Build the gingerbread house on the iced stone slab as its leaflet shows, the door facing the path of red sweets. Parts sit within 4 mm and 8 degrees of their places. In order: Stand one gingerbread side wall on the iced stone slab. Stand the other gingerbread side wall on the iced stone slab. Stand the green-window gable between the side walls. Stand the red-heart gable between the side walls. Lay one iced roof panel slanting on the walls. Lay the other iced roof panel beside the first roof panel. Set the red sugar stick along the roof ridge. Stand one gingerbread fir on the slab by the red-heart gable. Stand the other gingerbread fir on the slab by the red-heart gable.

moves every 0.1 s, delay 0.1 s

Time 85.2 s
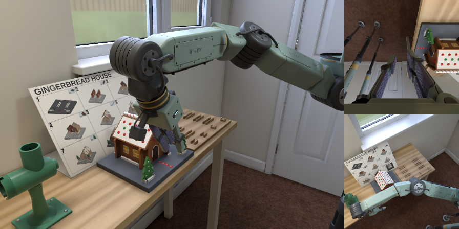C522 R501569378527588539419499559026e550516417

done
